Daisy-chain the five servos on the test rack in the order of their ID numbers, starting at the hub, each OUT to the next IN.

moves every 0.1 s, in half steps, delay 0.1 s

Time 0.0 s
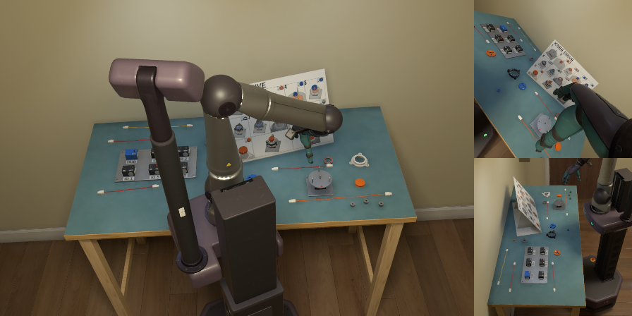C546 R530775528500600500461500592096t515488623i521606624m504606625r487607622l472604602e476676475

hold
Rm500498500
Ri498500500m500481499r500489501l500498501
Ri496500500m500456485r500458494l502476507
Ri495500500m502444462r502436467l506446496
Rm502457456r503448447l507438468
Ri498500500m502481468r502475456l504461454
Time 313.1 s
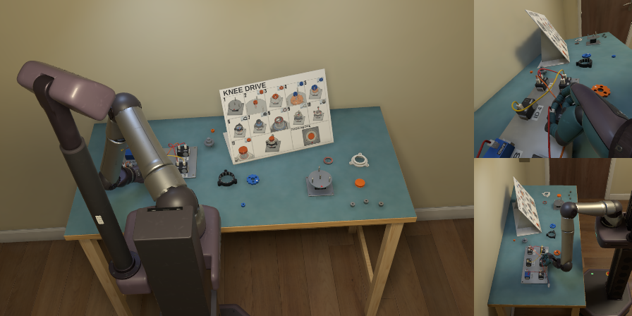C546 R390844579501564577600496502000t519535606i519553609m506545563r490543555l478542551e396734535

hold
R502502500
R502498500i504481486r500500501
Rt500515492i502488490m500499503r500499502l500499501
Rt499504498i500501496m500499506r500498506l501498505
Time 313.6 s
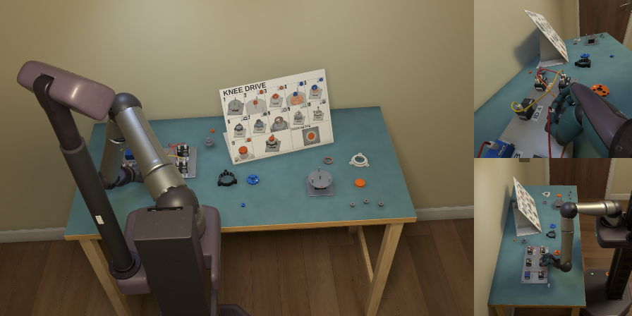C546 R390844579501565576600496501000t519535606i519553609m506545563r490543556l478542551e396734535

Rt499496500i499510499m500498510r500499506l501497506
R502498498t499493502i499512500r500499504l501498507
Rt499492502i498511501m500500506r500500502
Rt499496500i499504500r500500502l500500502
Rt500499499i499504501r500500502l500500501
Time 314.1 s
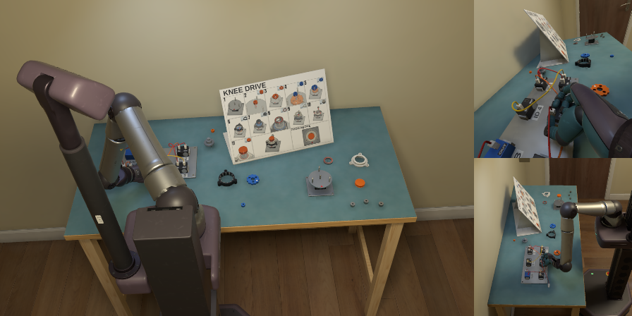C546 R389844579501565576600497501010t518529608i518563607m506543574r490542562l479539559e396734535

Rt499497499i498507501r500500502
R504496498i498509501
R504494498t500497500i498510502r500499501
R506492498r500499501
Ri499505501
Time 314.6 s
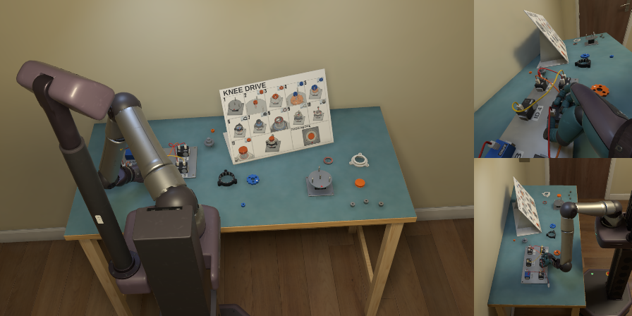C546 R389843579502565576600496501017t517526606i517571608m506544574r490541565l478539559e396734535

Ri500499500r500499501
Ri501496499
hold
hold
Ri500499500
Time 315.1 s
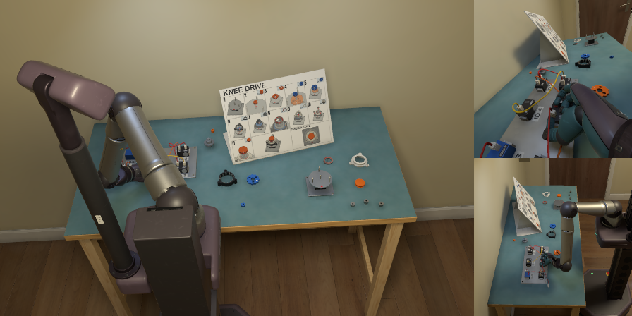C546 R389843579501565576600497501017t517525606i517569608m506544574r490540566l478539559e396733535

hold
R502498494
R503496484
R503492474
R502488464
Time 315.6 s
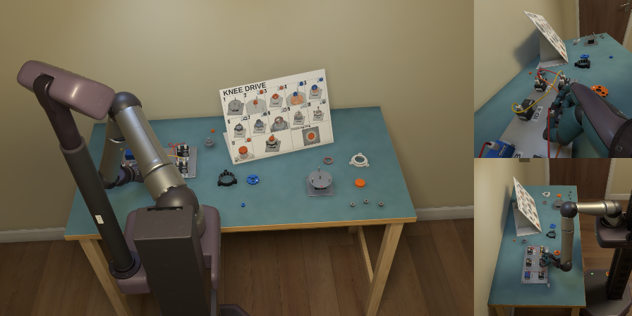C546 R390843578501565576600497501016t517525606i517569608m506544574r490540566l478539559e396733535

R500486458498504502500
R498482456492508506500
R496478456485514511500
R496474458479518517500
R492474460475522523500t500501500i500498500
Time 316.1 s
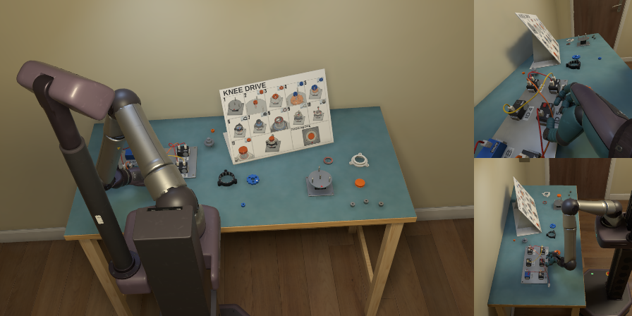C546 R389840570503568573600500496016t517525606i517569608m506544574r490540566l478539559e397729534

R484474461473524527500t500506498i501494498m500500498r500501498l501501499
R478476467471526529500t500502499i500498499m500499500r500501500l501500500
R469480470470524531500t500507498i501494498m500500498r500500498l500501498
R463482476472524531500t500499500i500499500m500500501r500500501l500500501
R459486480472524531500t500503499i500495499m500500498r500500498l500500499
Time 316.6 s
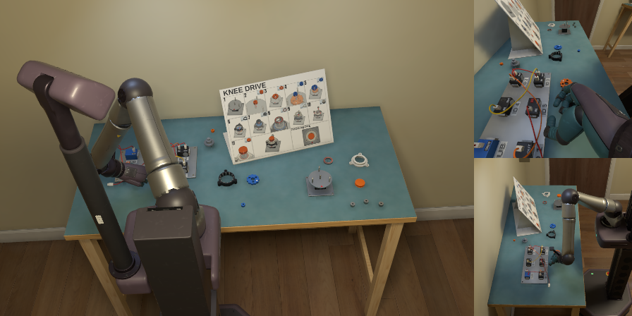C546 R385836562499582558596517477008t517530605i518564606m506543573r490540565l479539558e407720534

R457488484472524531500t500497502i499503502m500500501r500500501l500500501
R457490488472524531500r500500501l500500501
R456492490472522531500
R456494492470522531500
R454496494470522531500
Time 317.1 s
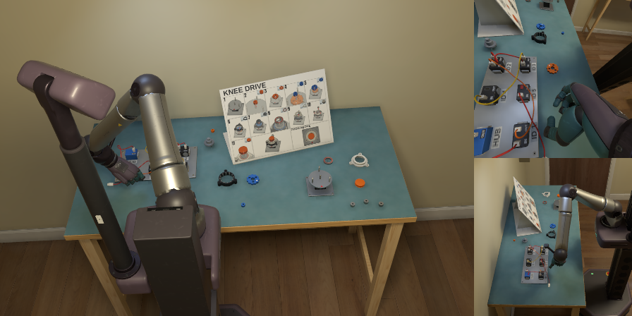C546 R375834558489590542585530457012t517528607i517566608m507544574r490540566l478539560e417719537

R454498496470524531500
R454502500469524528500
R456502504469524528500
R458506506467522526500
R457508510467522526500
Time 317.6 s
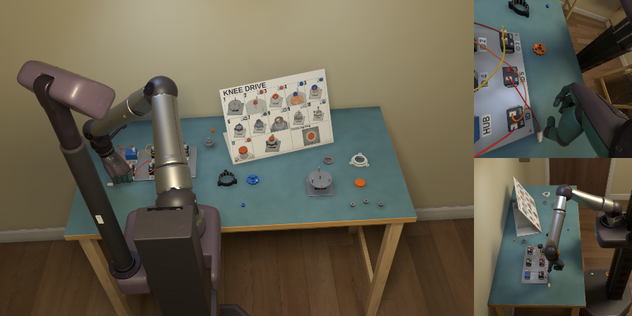C546 R364834558476594524569534436012t517528607i517566608m507544574r490540566l478539560e424725542

R459510512467522524500
R459514514467524524500
R461518514467524522500
R463520514467524524500e523590527
R467524514467522524500e529604525
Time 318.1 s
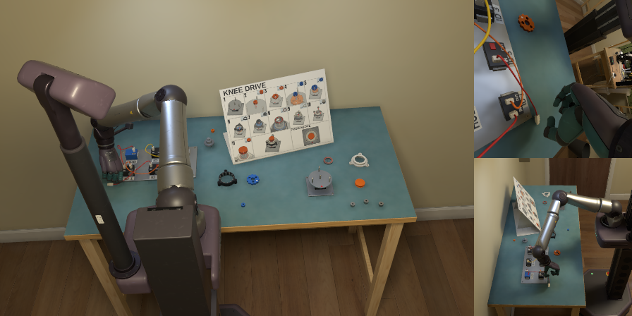C546 R355837560462592506551526418012t517528607i517566608m507544574r490540566l478539560e429738548

R473530515469522524500e533612522
R481534511473520521500e529600513
R488532507479518517500e524578507
R494524504487512513500
R498516502494508508500
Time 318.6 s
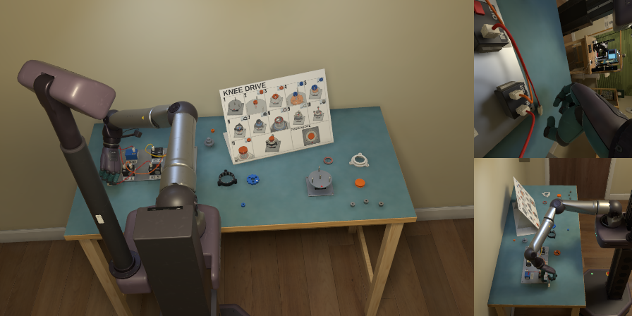C546 R349843562449586495535515407012t517528607i517566608m507544574r490540566l478539560e435759552

R500508502496504504500
hold
hold
hold
hold
R502508496502502504500t500501500i500499500
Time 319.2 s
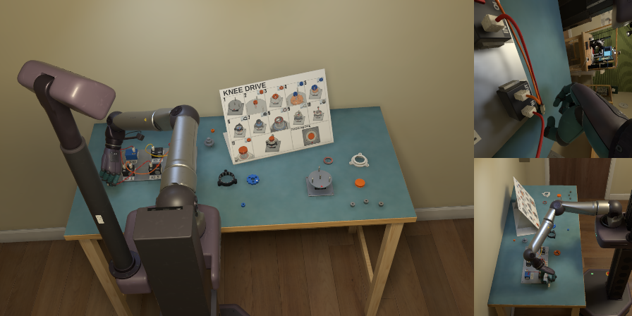C546 R348845563446584494532513406012t517528607i517566608m507544574r490540566l478539560e436763552

R502516494502504508500
R502524494501506512500e530538500
R502524494501506514500e536544498
R502524496501506514500e532546498
R502522496499506512500
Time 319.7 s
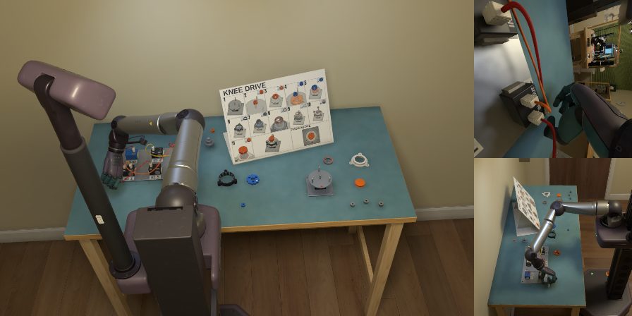C546 R348849562441581496528516405011t517529607i517565608m507544574r490540566l478539560e440767552

R502520498500504508500
R502516498
R502510498
hold
hold
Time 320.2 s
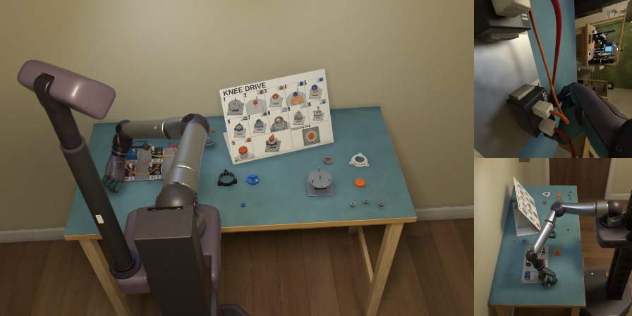C546 R348852562437578497525517405010t517529607i518565608m507544574r490540566l478539560e443772552

Rt500504500i500495500
hold
R502502500
Rt500503499i500495500
hold
Rt500498500i500495501
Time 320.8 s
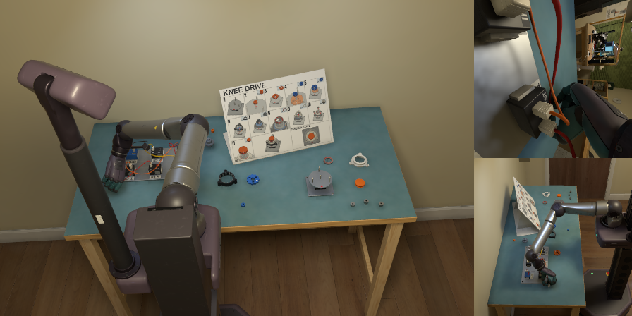C546 R348853562437578497525517405004t517533607i518560608m507544574r490540566l478539560e443772552

Rt500500499i500498499
Rt501506496i501494496m500500498r500500498l501500498
Rt502513493i502491493m500500497r500500497
Rt502513493i502490494m500500497l501500497
Rt501514493i502488494m500500497r500500497l501500497
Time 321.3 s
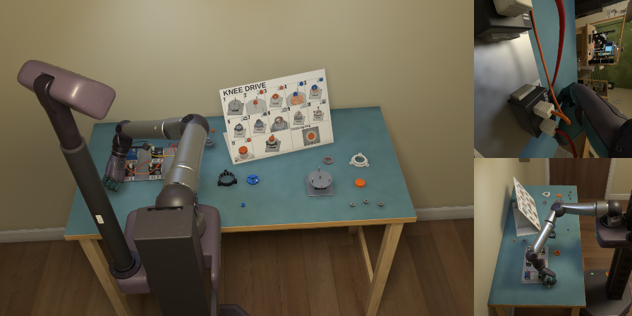C546 R348853562437578497525517405002t518534606i519557606m507544572r490540564l479539558e443772552

Rm500500497r500500497
Rm500500497l500500498
Rm500500497r500500497l500500498
hold
Rt502514492m500500497r500501497l500501498
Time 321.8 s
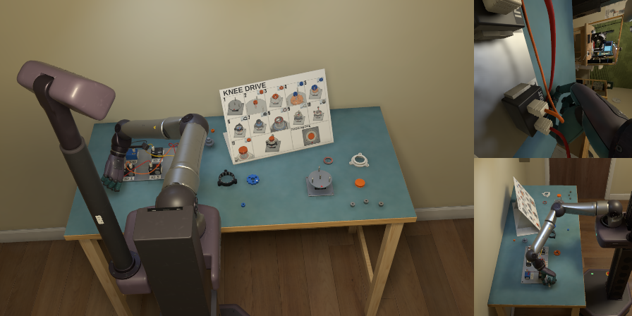C546 R347851562437578497525516404001t518534606i523556607m507544568r490540560l479539555e442772552

R506510502t502511494i498490494r500500498
R504504500t501504498i499497498m500500501r500500501l501500500
R502502498t500499500i500501500l500499501
R502502498t500497501i499504501
Rt500494501i501506501
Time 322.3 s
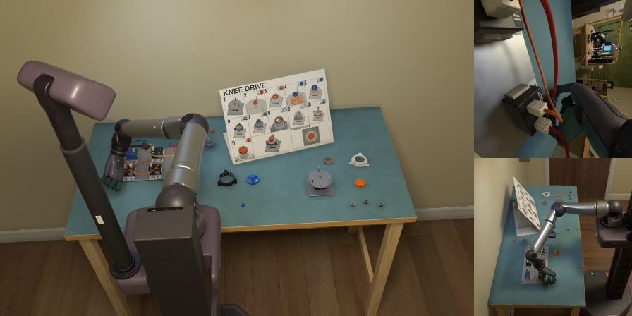C546 R348851562438578497525516404001t517533607i524555606m507544566r490540559l479540553e443771552

R500496494494492500500t500492500i498512501m500500503r500500502l500500502
R502496498486486497500t500494500i494514502m500500505
R502496502480480495500t500499499i491512501m500500506
R504496502480480495500i496503501r500500502l500500502
R504496500486486495500i499498500
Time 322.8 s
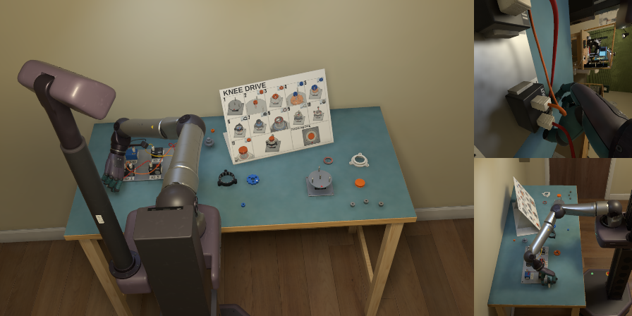C546 R348851562439579491530512405016t517525608i520568608m507544571r490540561l478539556e438773552

Rr500500502
R502498498m500500501r500500502l501500502
hold
Rr500500502
Rl500500501
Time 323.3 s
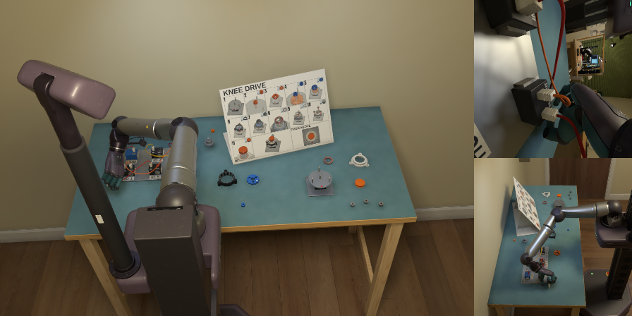C546 R348851562442579480537504407014t518527607i518568608m507544574r490540564l479539558e433775551

hold
hold
R500504498496502502500t500501499i500498499
R500510496492504504500t500504498i500496498m500500498r500500499l500500499e498528496
R500512496t500502499i500498499m499500500r499500500l501500500e502534494
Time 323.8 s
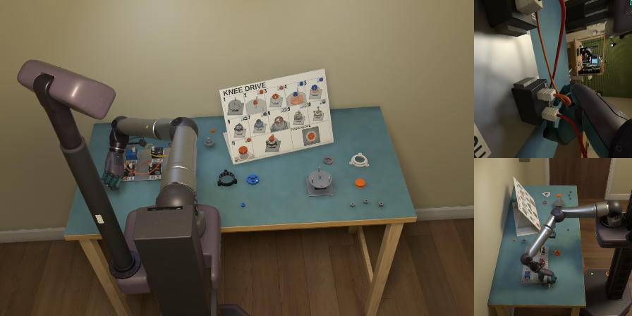C546 R348851562442579480537503407014t517527607i518567608m507544574r490540566l479539559e433775551

R502510496t500504499i500497499m500500498r500500499l500500499e504530494
Rt500499501i500500501m500500501r500500501l500500501
R502502498t500502500i500498500m500500499r500500499l500500499
Rt500498501i500502501m500500501r500500501l500500501
Rt500504501i500496501m500500501
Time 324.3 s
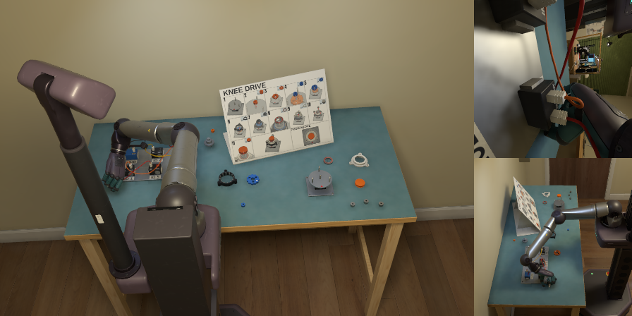C546 R348853561441577478535501406008t517530606i518564607m506543573r490540565l479539559e434780551

hold
Rt500504500
Rt500503500i500495500
Ri500495500
Rt500499499i500498499
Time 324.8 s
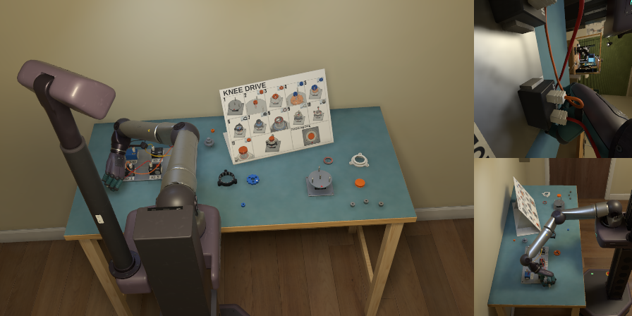C546 R348853561441577478535501406004t517533607i518561608m506543574r490540566l478539560e434780551

Rt501501498i501497498m500500498r500500498l501500498
Rt501505496i501495496m500500497r500500497
Rt501504498i501497498m500500497l501500497
Rt500503499i500498500m500500497r500500497l501500497
Rm500500497r500500497
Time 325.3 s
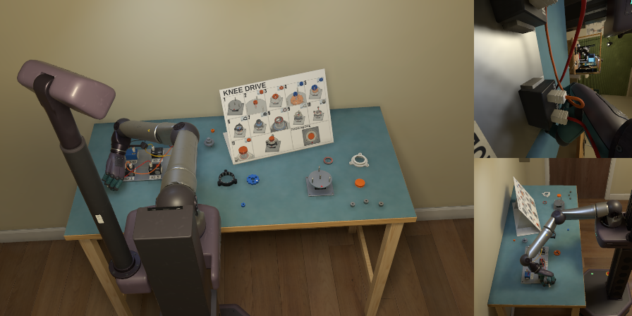C546 R348853561441577478535501406002t518534605i519558606m507543571r490540564l479539558e434780551

Rm500500497r500500497l500500498
Ri500497500m500500497r500500497l500500498
hold
Rt500503499m500501498r499501498l500501499
R500498498t501506498i501495498m500501498l500501499
R500494498t501507497m500501498l500501499
R502490498i501494498m500501497r500501498l500501498
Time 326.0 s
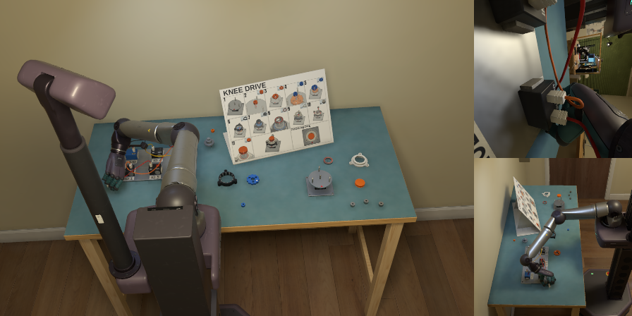C546 R348853561441577478535501406002t518534606i518558608m507544566r490540559l479540554e434780551

R502482498
R504476496500500498500
R506468494502500496500i501494497r500501499l500501499
R508466492502500494500
R510466493502500494500
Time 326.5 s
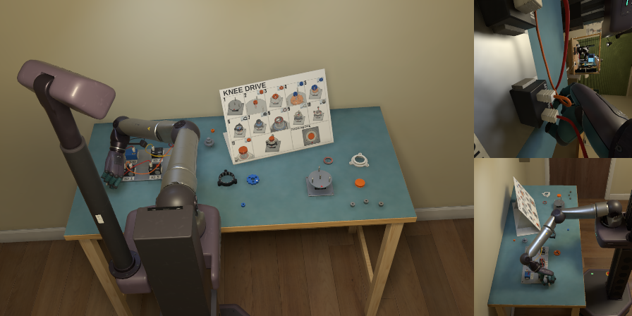C546 R348850561441578478535501406002t518534606i518557608m507545563r490541557l478541552e435778551

R508472494502500494500
R506478494
R504486496
hold
hold
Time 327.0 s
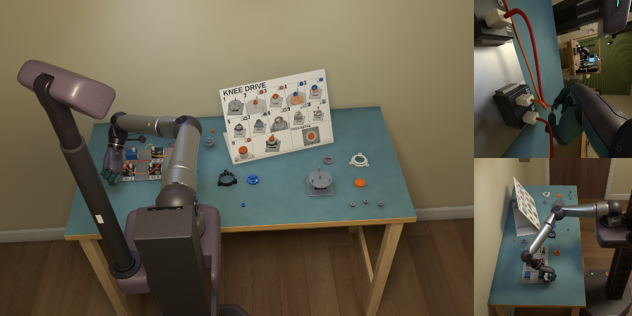C546 R349844560444580479535501406002t518534606i518557608m507545563r490542556l478542551e437774552

hold
R508492498502492496500
R514484501502484494500
R522474503507474488500
R526468505507468484500
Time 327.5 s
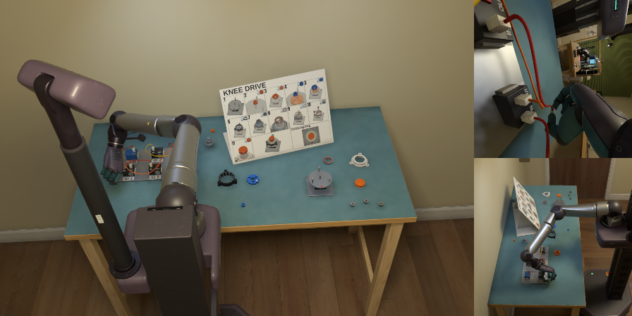C546 R351843560446581478539501408002t518534606i518557608m507545563r490542556l478542551e436772552

R530462507509462482500
R532462508511458483500t500508496r500501499
R534462508513456483500t501509495i502492496
R534464508515456483500t501511494i502491495
R536464508515456483500t501509496i502492496
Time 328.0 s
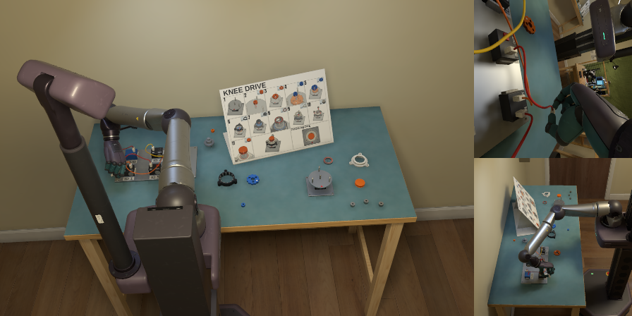C546 R357837562463588471562501421002t518534606i519557608m507545563r490543556l478542551e428765552

R536466508517456485500t500508496i500493496
R538468510517454485500t500507497i500494497
R538468510519454487500e476438491
R539470512519456487500e479428487
R540470510519456489500e481418483
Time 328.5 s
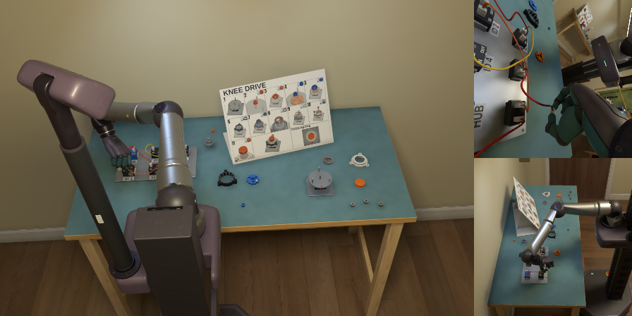C546 R365830564482595473584501445002t518534607i518557608m507545563r490543556l478542551e423755551

R541472512521456489500e487420481
R541472512520456491500e489418477
R543474514520456493500e499424478
R543476514520456495500
R543478516522456495500
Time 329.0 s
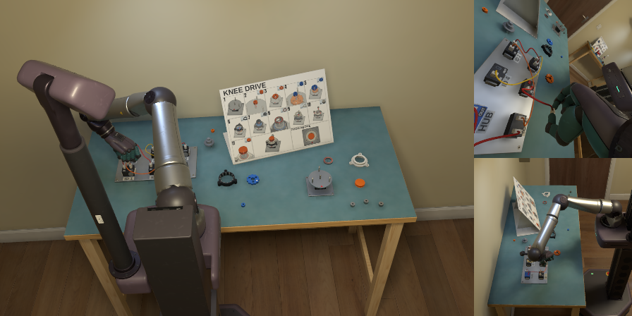C546 R374825567496599484597500475002t518534607i518557608m507545563r490543556l478542551e421738547

R543478516522456497500
R543480518522456499500
R543480520522456501500
R543482522522456501500
R541484524522456503500
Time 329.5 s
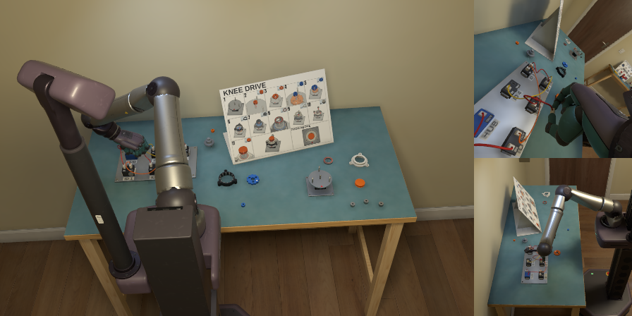C546 R383821572501600499600500507002t518534607i518557608m507545563r490543556l478542551e427725543

R539486528522456503500
R537490530522456505500
R534492534522456507500
R532496536522456509500
R530498540519456511500
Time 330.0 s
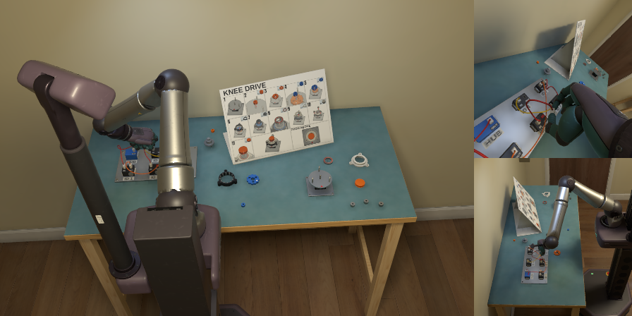C546 R390819579496599514593499538002t518534607i518557608m507545563r490543556l478542551e436716538

R526502541519456511500t501508496i502493496
R524506543517456513500t501507496i501494496
R522510541517456515500t501508496i501493496
R520512541517456515500t501510495i501492496
R520514541517456517500t501511494i502490495e562508495
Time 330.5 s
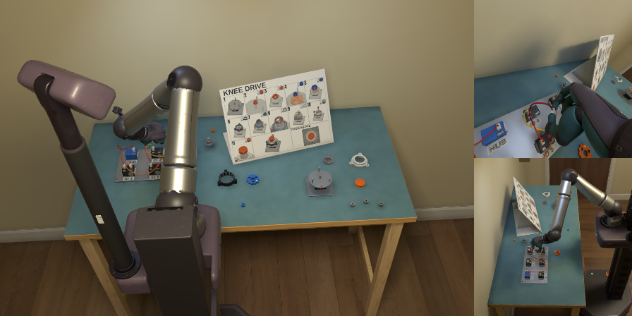C546 R394819588483596523578499563002t518534607i519557608m507545563r490543556l478542551e446712535

R520518539515456517500t501513493i502489494e568518499
R520524537513456519500t501514492i502488493
R518530533513456519500
R517536527511456521500
R515542521511456521500
